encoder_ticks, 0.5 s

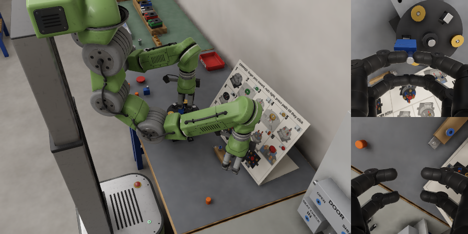R joints 30 -7 44 81 106 164 35, 425 -399 123, 0 0 -100, 76 65 0, 29, tips 18 -23 130, 18 23 131, -18 23 131, -18 -23 130. L joints -47 -12 65 66 105 164 33, 357 -100 164, 0 0 -100, 50 87 0, 4, tips 18 11 130, 18 -10 130, -18 -6 129, -18 6 129. Torso joints 817. Base. Camera 8 -968 1012, 24 68 -70, 94 -34 -1
2392,1973,2548,2965,3251,3913,2445,29,18,-23,130,18,23,131,-18,23,131,-18,-23,130,1513,1906,2782,2801,3248,3919,2419,4,18,11,130,18,-10,130,-18,-6,129,-18,6,129,817,0,0,2048

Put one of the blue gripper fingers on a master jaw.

2392,1970,2557,2961,3247,3917,2442,29,18,-23,131,18,23,131,-18,23,130,-18,-22,131,1510,1892,2714,2894,3342,3812,2511,0,18,-2,122,18,9,117,-18,11,117,-18,-11,118,815,0,0,2048
